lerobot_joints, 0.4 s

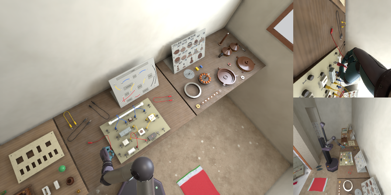R joints 7 51 41 125 43 -65 -97, 510 116 120, 45 -57 -69, 79 62 0, 0, tips 18 35 106, 19 56 107, 6 45 62, -10 43 56, -22 42 51. Torso joints 731. Base. Camera 355 14 1323, 35 -20 -91, -31 -95 9
{"j1.pos": 7.4, "j2.pos": 50.7, "j3.pos": 41.3, "j4.pos": 125.2, "j5.pos": 42.5, "j6.pos": -64.8, "j7.pos": -96.6, "grip.pos": 0, "thumb_x.pos": 18.2, "thumb_y.pos": 34.8, "thumb_z.pos": 106.3, "index_x.pos": 18.6, "index_y.pos": 55.6, "index_z.pos": 107.5, "middle_x.pos": 6.4, "middle_y.pos": 44.8, "middle_z.pos": 62.1, "ring_x.pos": -10.5, "ring_y.pos": 43.2, "ring_z.pos": 55.8, "little_x.pos": -22.1, "little_y.pos": 42.0, "little_z.pos": 51.1, "t1.pos": 731.4, "forward.pos": 0.0, "left.pos": 0.0, "turn_left.pos": 0.0}

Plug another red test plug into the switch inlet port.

{"j1.pos": 7.0, "j2.pos": 55.8, "j3.pos": 31.6, "j4.pos": 127.2, "j5.pos": 28.3, "j6.pos": -76.1, "j7.pos": -95.0, "grip.pos": 0, "thumb_x.pos": 19.0, "thumb_y.pos": 40.3, "thumb_z.pos": 104.1, "index_x.pos": 19.6, "index_y.pos": 49.0, "index_z.pos": 103.6, "middle_x.pos": 6.4, "middle_y.pos": 44.8, "middle_z.pos": 62.5, "ring_x.pos": -10.8, "ring_y.pos": 43.6, "ring_z.pos": 56.3, "little_x.pos": -21.7, "little_y.pos": 42.0, "little_z.pos": 51.2, "t1.pos": 730.1, "forward.pos": 0.1, "left.pos": -0.1, "turn_left.pos": 0.0}
